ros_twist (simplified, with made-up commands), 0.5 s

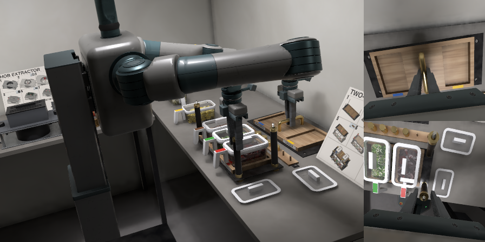R 410 -103 155, 1 1 -100, 0 -100 -1, 42. L 793 148 46, 0 0 -100, 4 -100 0, 16. Base. Camera -117 -1295 820, 25 89 -39, 94 -32 -12

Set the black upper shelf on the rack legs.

right_twist: {linear: {x: 0.000, y: 0.002, z: 0.035}, angular: {x: 0.00, y: 0.00, z: 0.00}}
right_gripper: {position: 0.042}
left_twist: {linear: {x: -0.026, y: -0.003, z: 0.214}, angular: {x: 0.00, y: 0.00, z: 0.00}}
left_gripper: {position: 0.000}
cmd_vel: {linear: {x: 0.000, y: 0.000}, angular: {z: 0.000}}
